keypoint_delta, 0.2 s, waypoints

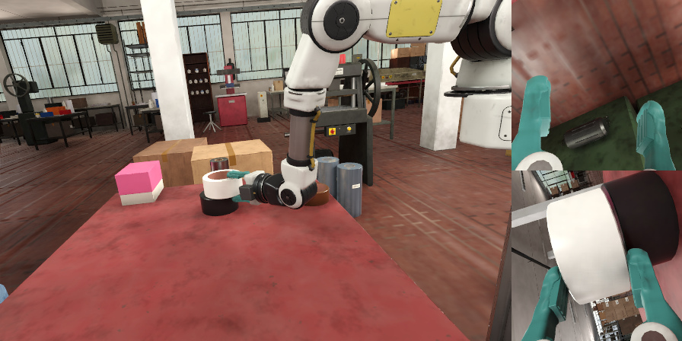R -72 246 686, -73 14 67, 11 99 -9, 48. L 241 8 58, 0 100 0, 77 0 -64, 72. Camera 325, -2 29 96, 100 9 0

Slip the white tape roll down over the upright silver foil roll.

R504474528487510484486491487 L501500500499500500499500500
